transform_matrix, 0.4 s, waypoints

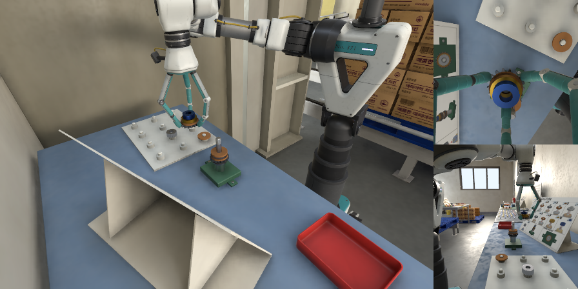R 541 -250 175, 0 0 -100, -97 25 0, 50, tips 0 -31 198, 27 16 199, -27 17 199. Base. Camera 886 230 490, -56 -60 -57, -71 71 -6
matrix: -0.255 -0.967 -0.001 0.541 -0.967 0.255 0.004 -0.250 -0.004 0.002 -1.000 0.175; gripper: 0.050; thumb: 0.000 -0.031 0.198; index: 0.027 0.016 0.199; middle: -0.027 0.017 0.199
base: 0.000 0.000 0.000

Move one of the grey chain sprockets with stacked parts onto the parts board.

matrix: -0.255 -0.967 0.002 0.588 -0.967 0.255 -0.001 -0.359 0.001 -0.002 -1.000 0.098; gripper: 0.035; thumb: 0.000 -0.011 0.194; index: 0.001 0.001 0.191; middle: -0.003 0.001 0.191
